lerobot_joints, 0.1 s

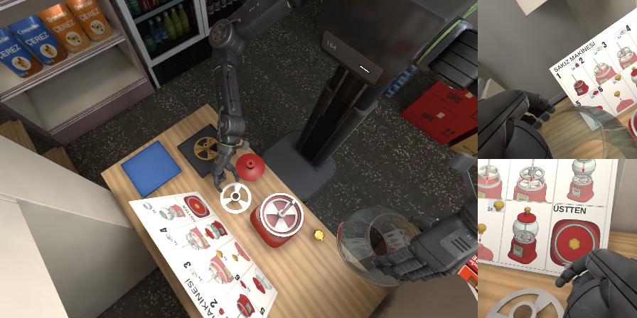R joints 51 30 -83 87 19 -32 102, 566 -4 922, 6 63 -77, 100 -10 0, 37, tips 13 5 104, 13 73 106, 6 36 62, -9 34 55, -18 33 50. L joints 123 88 -103 122 83 -73 42, 452 354 1237, 1 -14 -99, -100 -8 0, 81, tips 12 14 102, 18 -94 101, 4 -93 105, -11 -89 103, -24 -87 87. Torso joints 853. Base. Camera 682 199 1667, -25 -31 -92, -77 64 -1
{"right_j1.pos": 50.9, "right_j2.pos": 30.4, "right_j3.pos": -82.7, "right_j4.pos": 86.6, "right_j5.pos": 19.4, "right_j6.pos": -31.6, "right_j7.pos": 101.9, "right_grip.pos": 46, "right_thumb_x.pos": 13.0, "right_thumb_y.pos": 5.4, "right_thumb_z.pos": 104.4, "right_index_x.pos": 13.1, "right_index_y.pos": 73.1, "right_index_z.pos": 105.6, "right_middle_x.pos": 5.5, "right_middle_y.pos": 36.3, "right_middle_z.pos": 62.0, "right_ring_x.pos": -8.5, "right_ring_y.pos": 33.8, "right_ring_z.pos": 55.1, "right_little_x.pos": -18.2, "right_little_y.pos": 32.9, "right_little_z.pos": 49.9, "left_j1.pos": 122.6, "left_j2.pos": 88.5, "left_j3.pos": -103.2, "left_j4.pos": 121.7, "left_j5.pos": 83.3, "left_j6.pos": -72.7, "left_j7.pos": 41.8, "left_grip.pos": 100, "left_thumb_x.pos": 12.0, "left_thumb_y.pos": 14.0, "left_thumb_z.pos": 101.8, "left_index_x.pos": 18.1, "left_index_y.pos": -93.6, "left_index_z.pos": 101.1, "left_middle_x.pos": 4.1, "left_middle_y.pos": -93.1, "left_middle_z.pos": 105.2, "left_ring_x.pos": -10.6, "left_ring_y.pos": -89.1, "left_ring_z.pos": 102.7, "left_little_x.pos": -24.0, "left_little_y.pos": -86.6, "left_little_z.pos": 86.5, "t1.pos": 852.8, "forward.pos": 0.0, "left.pos": 0.0, "turn_left.pos": 0.0}

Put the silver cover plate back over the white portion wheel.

{"right_j1.pos": 48.9, "right_j2.pos": 26.4, "right_j3.pos": -82.1, "right_j4.pos": 81.8, "right_j5.pos": 16.9, "right_j6.pos": -30.4, "right_j7.pos": 102.2, "right_grip.pos": 38, "right_thumb_x.pos": 13.0, "right_thumb_y.pos": 9.8, "right_thumb_z.pos": 104.4, "right_index_x.pos": 13.2, "right_index_y.pos": 70.4, "right_index_z.pos": 105.6, "right_middle_x.pos": 5.5, "right_middle_y.pos": 36.5, "right_middle_z.pos": 61.4, "right_ring_x.pos": -8.5, "right_ring_y.pos": 33.8, "right_ring_z.pos": 55.2, "right_little_x.pos": -18.0, "right_little_y.pos": 33.0, "right_little_z.pos": 49.1, "left_j1.pos": 122.6, "left_j2.pos": 88.5, "left_j3.pos": -103.2, "left_j4.pos": 121.6, "left_j5.pos": 83.3, "left_j6.pos": -72.7, "left_j7.pos": 41.8, "left_grip.pos": 99, "left_thumb_x.pos": 9.9, "left_thumb_y.pos": -3.0, "left_thumb_z.pos": 104.8, "left_index_x.pos": 18.0, "left_index_y.pos": -80.6, "left_index_z.pos": 104.6, "left_middle_x.pos": 4.3, "left_middle_y.pos": -78.1, "left_middle_z.pos": 107.2, "left_ring_x.pos": -8.9, "left_ring_y.pos": -82.8, "left_ring_z.pos": 103.8, "left_little_x.pos": -24.0, "left_little_y.pos": -86.8, "left_little_z.pos": 86.8, "t1.pos": 852.8, "forward.pos": 0.0, "left.pos": 0.2, "turn_left.pos": 0.0}
